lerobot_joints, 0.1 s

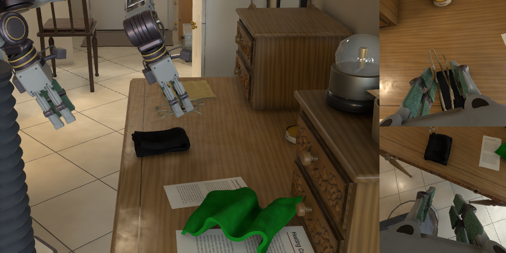R joints 89 22 -91 119 -107 67 48, 406 136 149, 19 40 -90, 80 -59 -10, 44. L joints 113 79 -122 122 64 -84 -77, 504 439 109, 23 35 -91, 84 -54 0, 43. Torso joints 259. Camera 1388 -531 627, -60 69 -41, 75 66 0
{"right_j1.pos": 89.0, "right_j2.pos": 22.1, "right_j3.pos": -91.4, "right_j4.pos": 119.5, "right_j5.pos": -106.7, "right_j6.pos": 67.0, "right_j7.pos": 48.5, "right_grip.pos": 39, "left_j1.pos": 112.7, "left_j2.pos": 78.8, "left_j3.pos": -121.8, "left_j4.pos": 122.0, "left_j5.pos": 64.0, "left_j6.pos": -84.3, "left_j7.pos": -77.3, "left_grip.pos": 38, "t1.pos": 258.6}

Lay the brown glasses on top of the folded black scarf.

{"right_j1.pos": 89.0, "right_j2.pos": 22.1, "right_j3.pos": -91.4, "right_j4.pos": 119.5, "right_j5.pos": -106.7, "right_j6.pos": 67.0, "right_j7.pos": 48.5, "right_grip.pos": 39, "left_j1.pos": 111.3, "left_j2.pos": 74.8, "left_j3.pos": -122.8, "left_j4.pos": 125.5, "left_j5.pos": 63.4, "left_j6.pos": -84.2, "left_j7.pos": -70.8, "left_grip.pos": 30, "t1.pos": 258.2}
